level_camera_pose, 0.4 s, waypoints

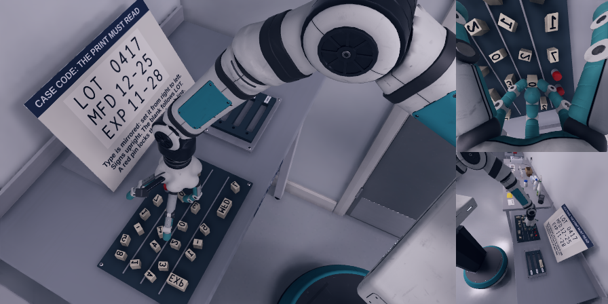R -113 814 412, -6 100 -6, 17 7 98, 89, tips 0 -119 127, 112 -36 129, 10 14 147, 13 -17 94, -15 -5 147. Base. Camera 849, 0 83 55, 100 0 0
R472703353494600494517507598089t500500500i500500500m500500500r500500500l500500500 B500500500

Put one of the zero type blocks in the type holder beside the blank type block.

R475695360494600494517507598074m495496497r500500501l506503497
